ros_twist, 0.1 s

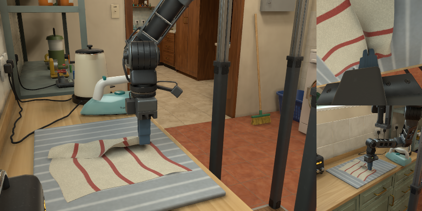R 567 125 47, 1 0 -100, -11 -99 0, 2. Camera 795 807 370, -35 -89 -30, -93 37 0

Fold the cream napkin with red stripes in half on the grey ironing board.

twist: {linear: {x: -0.024, y: 0.038, z: 0.008}, angular: {x: 0.00, y: 0.01, z: 0.09}}
gripper: {position: 0.005}
